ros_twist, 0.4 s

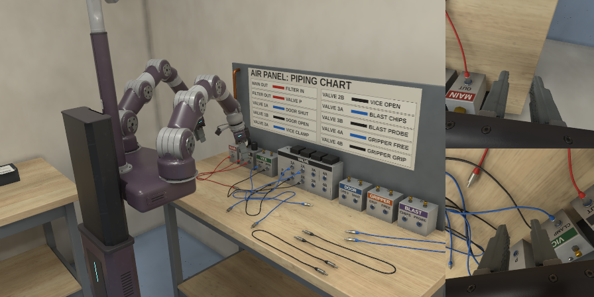R 559 34 137, 18 -11 -98, 59 80 2, 32. L 564 371 136, 25 -1 -97, 3 100 0, 32. Base. Camera -624 -1283 802, 59 73 -34, 76 -64 -6

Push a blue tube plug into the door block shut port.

right_twist: {linear: {x: -0.018, y: -0.004, z: 0.013}, angular: {x: 0.00, y: 0.02, z: -0.08}}
right_gripper: {position: 0.032}
left_twist: {linear: {x: 0.001, y: 0.000, z: -0.001}, angular: {x: 0.00, y: 0.00, z: 0.00}}
left_gripper: {position: 0.032}
cmd_vel: {linear: {x: 0.000, y: 0.000}, angular: {z: 0.000}}
